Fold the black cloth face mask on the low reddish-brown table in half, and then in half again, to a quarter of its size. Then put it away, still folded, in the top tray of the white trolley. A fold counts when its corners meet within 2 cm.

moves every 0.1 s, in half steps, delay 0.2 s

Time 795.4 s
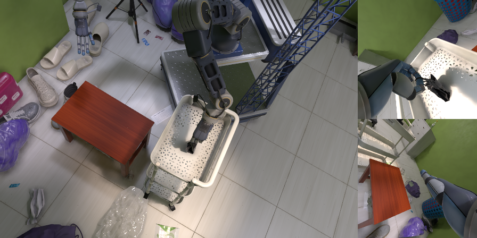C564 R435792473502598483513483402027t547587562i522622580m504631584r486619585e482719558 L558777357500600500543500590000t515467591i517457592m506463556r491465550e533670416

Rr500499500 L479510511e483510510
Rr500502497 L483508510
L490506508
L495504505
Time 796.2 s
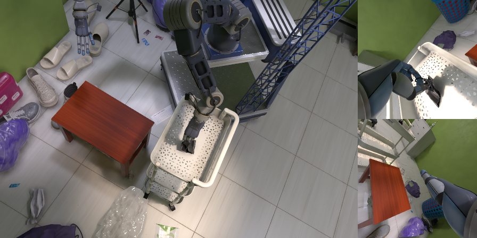C564 R435792473502598483513483402027t547587562i522622580m504631584r485619585e482719558 L551781360500600500543500590000t515467591i517457592m506463556r491465550e529672418

L498502501
L495506505
L491512510
L489514512
L489514512
L488514514502500500500
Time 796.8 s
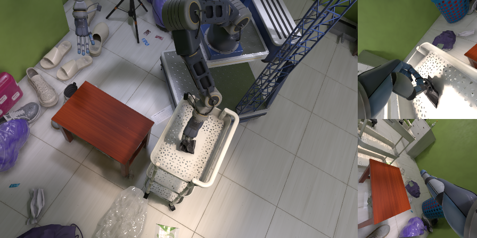C564 R435792473502598483513483402027t547587562i522622580m504631584r485619585e482719558 L550783361500600500543500590000t515467591i517457592m506463556r491465550e527674419

L488516514
L489516512
Rr500499500 L489516510
Rr500502497 L489516510
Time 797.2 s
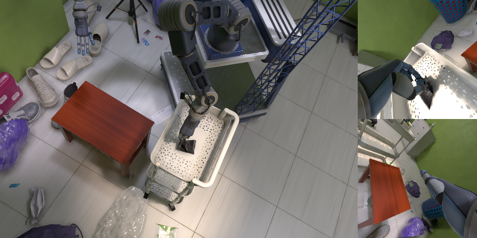C564 R435792473502598483513483402027t547587562i522622580m504631584r485619585e482719558 L547786364500600501543499590000t515467591i517457592m506463556r491465550e525676420

Rr500503496 L491516510
L491516510
L491516510e484520506
L494516509e482522508
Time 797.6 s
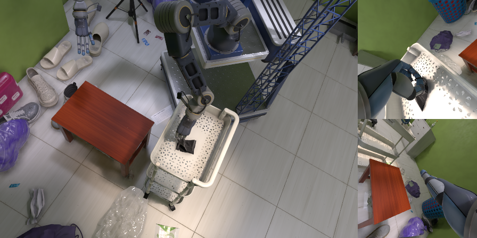C564 R435792473502598483513483402027t547587562i522622580m504631584r485619586e482719558 L545790366500600501543500590000t515467591i517457592m506463556r491465550e522680421

L494512507e486516507
L495508505e493510502
hold
L502500500
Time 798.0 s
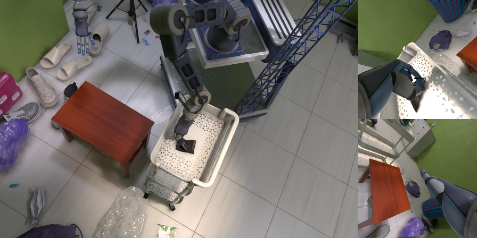C564 R435792473502598483513483402027t547587562i522622580m504631584r485619585e482719558 L543794368500600501543499590000t515467591i517457592m506463556r491465550e519683422

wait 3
Rr500499500
Rr500502497 L500498500500502500500
L500498502500510500500
L500498502500518500500
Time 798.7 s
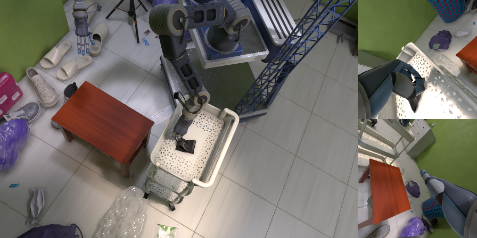C564 R435792473502598483513483402027t547587562i522622580m504631584r486618587e482719558 L543794368500600501544499590000t515467591i517457592m506463556r491465550e519683422

L500498502500526500500
L500496502500532502500
L500496502500534502500
L500498502500536500500e508510483
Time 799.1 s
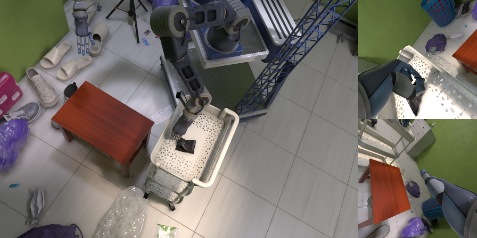C564 R435792473502598483513483402027t547587562i522622580m504631584r486619586e482719558 L542794368500600500557500582000t515467591i517457592m506463556r491465550e521684419

L500498502500536500500
L500496502500536500500
L500496502500534500500
L500496502500534502500e505512487
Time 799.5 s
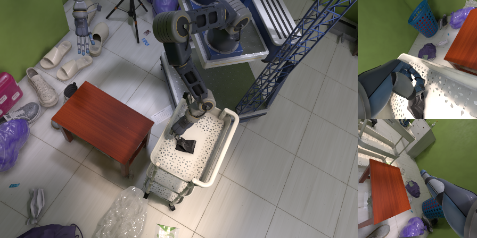C564 R435792473502598483513483402027t547587562i522622580m504631584r486619585e482719558 L542794369500600500577500563000t515467591i517457592m506463556r491465550e524686415

L499496504500536502500
L499496504500536500500
L500496502500534500500
L500498502500534500500
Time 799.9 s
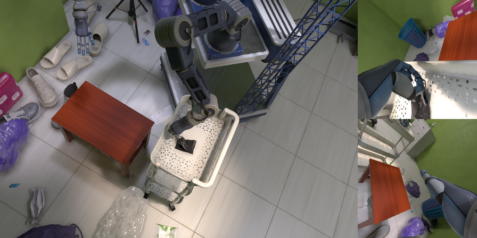C564 R435792473502598483513483402027t547587562i522622580m504631584r486619585e482719558 L541793369500600500591500540000t515467591i517457592m506463556r491465550e525688412

L500498502500528500500
L500498502500518500500
L500498500500510500500
hold
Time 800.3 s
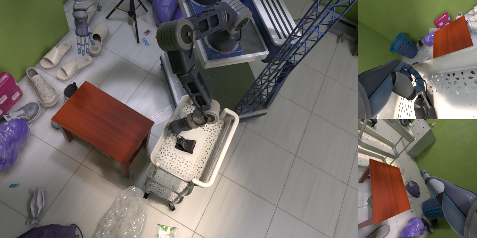C564 R435792473502598483513483402027t547587562i522622580m504631584r486619585e482719558 L541793370500600500598500519000t515467591i517457592m506463556r491465550e526689410

L502498500
hold
hold
L501498502500490500500
Rr500499500 L503498505500480500500e491498510
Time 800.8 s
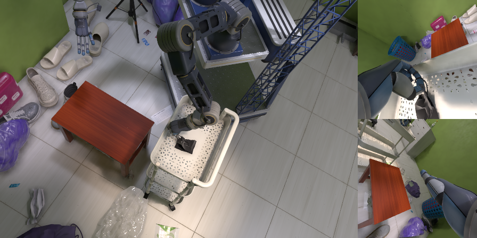C564 R435792473502598483513483402027t547587562i522622580m504631584r486619585e482719558 L541793370500600500599500516000t515467591i517457592m506463556r491465550e526689410

Rr500502497 L506498508500474500500
L506500508500468500500
L504500507500464502500
L504500507500466502500
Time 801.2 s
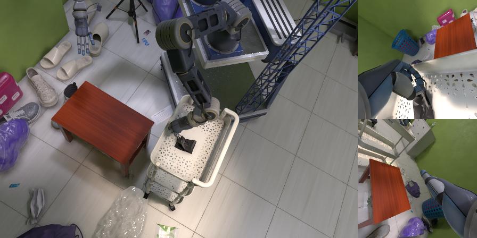C564 R435792473502598483513483402027t547587562i522622580m504631584r486618586e482719558 L542793371500600500594500535000t515467591i517457592m506463556r491465550e525687412

L506502508500470500500
L506504510500474500500
L506508510498482500500e487508509
L506512510498490500500e488514505
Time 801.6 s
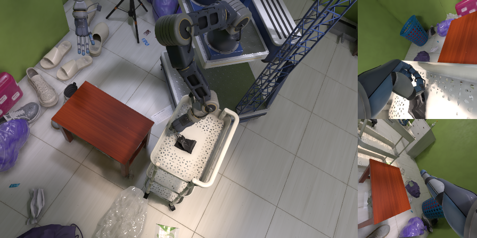C564 R435792473502598483513483402027t547587562i522622580m504631584r486619585e482719558 L543794372499600500583500556000t515467591i517457592m506463556r491465550e524686414

L506514510500494500500e494516501
L506514510500494500500
L505514512500494500500
L505514512500496500500
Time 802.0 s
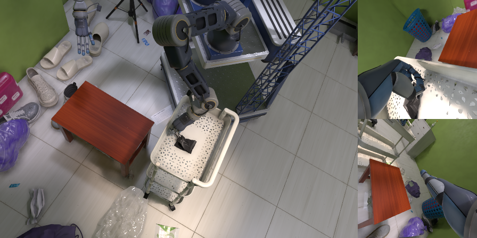C564 R435792473502598483513483402027t547587562i522622580m504631584r486619585e482719558 L544797374500600499579501561000t515467591i517457592m506463556r491465550e522689415

L504512507500496500500
L503508505
L503502503
hold
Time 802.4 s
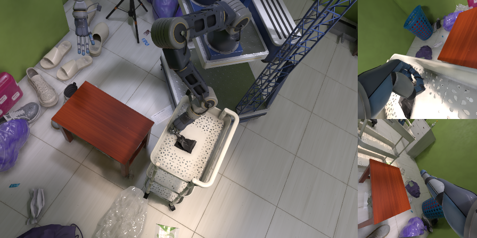C564 R435792473502598483513483402027t547587562i522622580m504631584r486619585e482719558 L544800376500600500577500563000t515467591i517457592m506463556r491465550e521691415

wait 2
Lt501493496i501506496m500500501
Lt501489494i501510494m499500500
Lt502486492i502512492m500500499r500499499
Lt501486491i501512492m500500498r500499498
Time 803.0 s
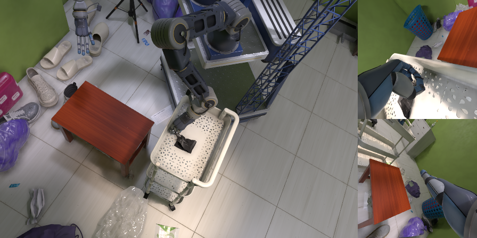C564 R435792473502598483513483402027t547587562i522622580m504631584r486619585e482719558 L544800376500600499578500563000t515466591i518457591m505463556r491465550e522691414

Rr500499500 Lm500500498
Rr499502497 Lm500499498r500499498
hold
hold
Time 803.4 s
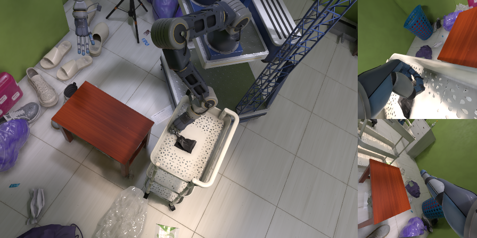C564 R435792473502598483513483402027t547587562i522622580m504631584r486618587e482719558 L544800376500600499578500563000t514466591i516457592m505463554r491464548e522691414

Lm500500499
Rr500503496
hold
hold
Lt503481486i504516487
Lt504480485i505518486
Lt504479484i505518485
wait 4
Rr500499500
Rr500502497
hold
hold
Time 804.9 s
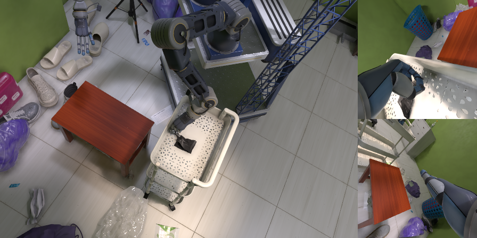C564 R435792473502598483513483402027t547587562i522622580m504631584r486618586e482719558 L544800376500600499578500563000t514466591i516458591m505462553r491463547e522691414

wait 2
Lt503481486i504516487m500500501
Lt502489492i502508493m500500503r500502503
Lt501500498i500498499m500500505r500503506
Lt500504499i499494500m500501505r500501506
Li499494501r500500505
Li499495501m500500502r500500503
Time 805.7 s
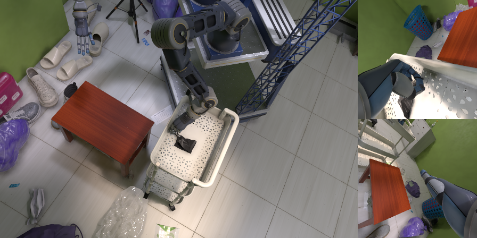C564 R435792473502598483513483402027t547587562i522622580m504631584r486619585e482719558 L544800376500600499578500563000t515466590i516456591m505463556r491466551e522691414

Li500498500m500500502
hold
Li500501500m500500502r500500501
Lm500500502
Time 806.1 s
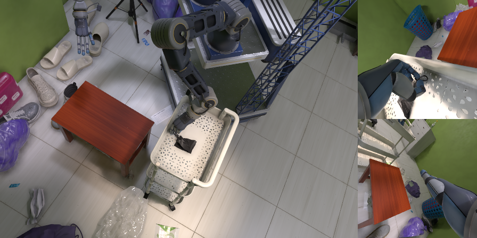C564 R435792473502598483513483402027t547587562i522622580m504631584r486619585e482719558 L544800376500600499578500563001t514470590i515450592m505463559r491466555e522691414

hold
hold
Lm500500501
hold
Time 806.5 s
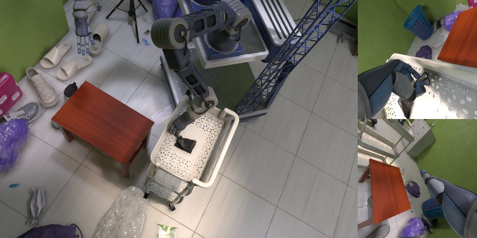C564 R435792473502598483513483402027t547587562i522622580m504631584r485619585e482719558 L544800376500600499578500563000t514470590i515451592m505463561r491466556e522691414

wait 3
Rr500499500 Lt500495500i501505500
Rr500502497
Li500505499
Lt500496500i500503499
Lt500500499
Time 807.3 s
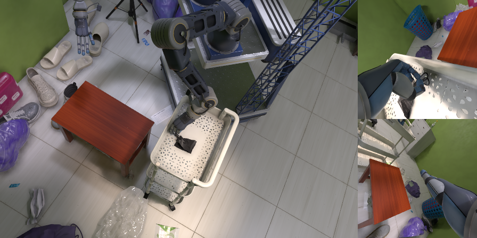C564 R435792473502598483513483402027t547587562i522622580m504631584r486618586e482719558 L544800376500600499578500563000t514466590i516455592m505463562r491466556e522691414

Lt501497498i501504498m500500498r500500498
Li501505498m500500497
Li501504498r500500497
Lm500500497
Lr500500498
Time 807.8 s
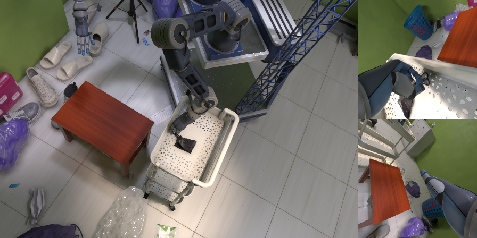C564 R435792473502598483513483402027t547587562i522622580m504631584r486619585e482719558 L544800376500600499578500563000t515466590i516457592m506463559r491466553e522691414

Lm500500497r500500498
Li500504498r500500498
Lm500500497r500500498
L502494500r500499498
L502486500500502500500t501496498m500499498r500499498
L502478499502506500500
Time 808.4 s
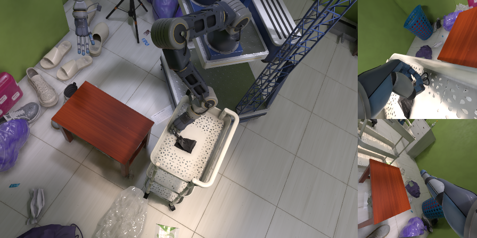C564 R435792473502598483513483402027t547587562i522622580m504631584r486619585e482719558 L544800376500600499578500563000t515466590i516457592m506463555r491466550e522691414

L503470497502508500500r500499499
L502466492500510500500
L503468488500512500500e508480502
L504472476500514500500e509488496
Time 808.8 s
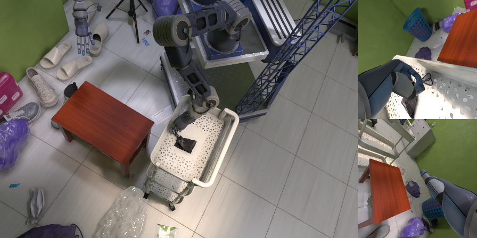C564 R435792473502598483513483402027t547587562i522622580m504631584r486619585e482719558 L545794376500600500580500560000t515466590i516457592m506462554r491464548e524685415

L504480466500518500500
L504484460500518500500
Rr500499500 L502486459500518500500
Rr500502497 L502486457500518500500
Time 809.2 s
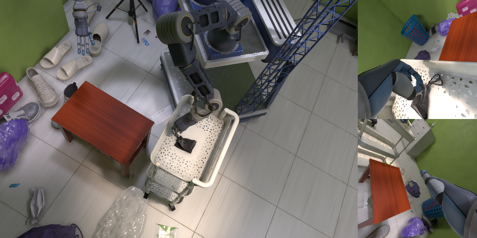C564 R435792473502598483513483402027t547587562i522622580m504631584r486619585e482719558 L545789370500600500587500549000t515466590i516457592m506462554r491464548e527683412

L504486458500518500500
L503488464500514500500
L503492472500510502500e507512487
L502494484500508502500
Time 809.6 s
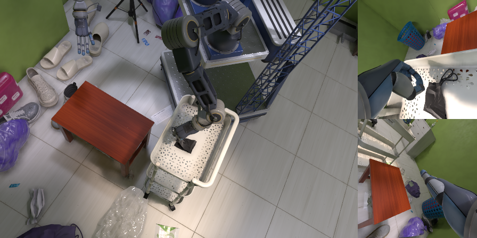C564 R435792473502598483513483402027t547587562i522622580m504631584r486619586e482719558 L545787360500600500593500537000t515466590i516457592m506462554r491464548e531684408

L502496492500504500500
hold
hold
hold
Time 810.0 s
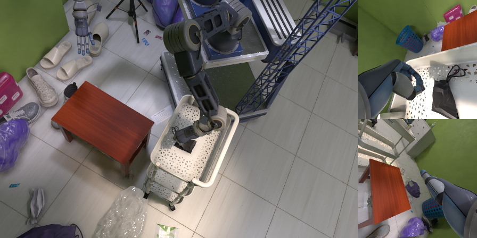C564 R435792473502598483513483402027t547587562i522622580m504631584r486619586e482719558 L545786357500600500594500533000t515466590i516457592m506462554r491464548e531685407

hold
hold
L500498502
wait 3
L503502505500510500500
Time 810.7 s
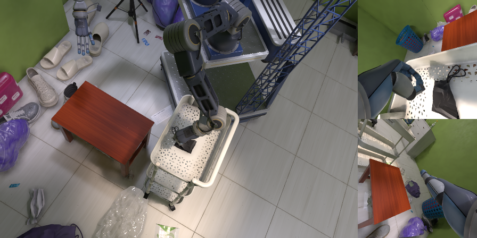C564 R435792473502598483513483402027t547587562i522622580m504631584r486619585e482719558 L545786357500600500594500533000t515466590i516457592m506462554r491464548e531685407

L506504510500520500500
L507506512500528500500
L509506514500534502500
L511506515500536502500
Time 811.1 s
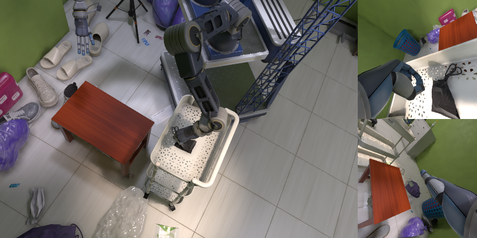C564 R435792473502598483513483402027t547587562i522622580m504631584r486619585e482719558 L546787359500600500598500520000t515466590i516457592m506462554r491464548e532687406

L511506515500536500500
L508508516500536500500
L508508516500536500500e498520493
Rr500499500 L509508514500536500500e495522495
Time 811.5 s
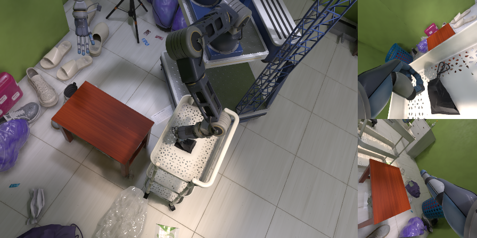C564 R435792473502598483513483402027t547587562i522622580m504631584r486619585e482719558 L548789362500600500600500493000t515466590i516457592m506462554r491464548e534690403

Rr499502497 L509508514500536500500
L509510513500530500500
L506512510500524500500
L503518505500514500500
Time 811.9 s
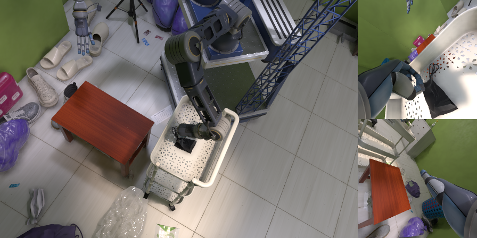C564 R435792473502598483513483402027t547587562i522622580m504631584r485618586e482719558 L550791365500600500594500467000t515466590i516457592m506462554r491464548e534694401

Rr500503496 L503524503
L502524500
L499522498
L495518495
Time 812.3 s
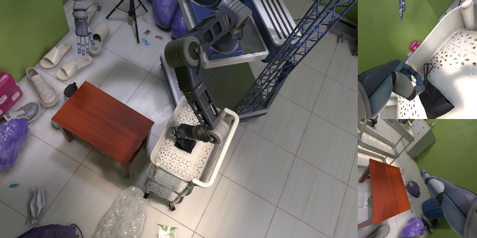C564 R435792473502598483513483402027t547587562i522622580m504631584r485619585e482719558 L550796366500600500592500461000t515466590i516457592m506462554r491464548e534697400

L494512492
L492506490
L492504490
L494504490
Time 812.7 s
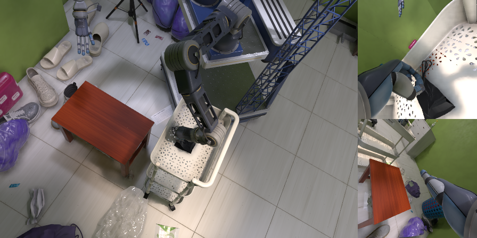C564 R435792473502598483513483402027t547587562i522622580m504631584r485619585e482719558 L548799364500600500592500461000t515466590i516457592m506462554r491464548e534700399

L494504490
Rr500499500 L494504490
Rr500502497 L494504492
L494506492
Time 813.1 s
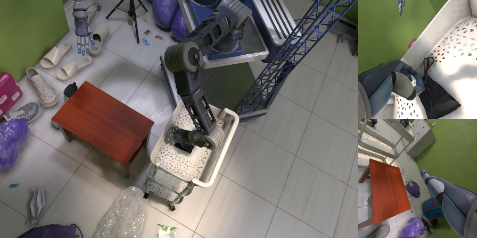C564 R435792473502598483513483402027t547587562i522622580m504631584r485619586e482719558 L547801362500600500592500461000t515466590i516457592m506462554r491464548e534702399

L494506492
L493506494
L495508495
L497508495
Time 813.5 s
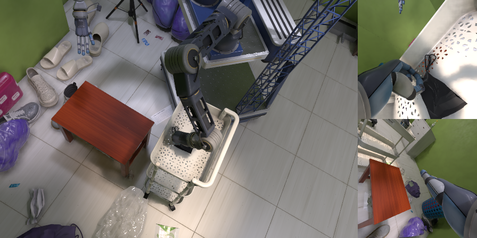C564 R435792473502598483513483402027t547587562i522622580m504631584r486619586e482719558 L545802360500600500592500461000t515466590i516457592m506462554r491464548e534703398

L497506495
L497504497
L500504498
hold
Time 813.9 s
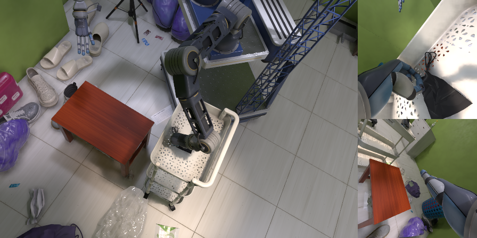C564 R435792473502598483513483402027t547587562i522622580m504631584r486619585e482719558 L544804359500600500592500461000t515466590i516457592m506462554r491464548e535705398

hold
L500498502
hold
hold
L502494500
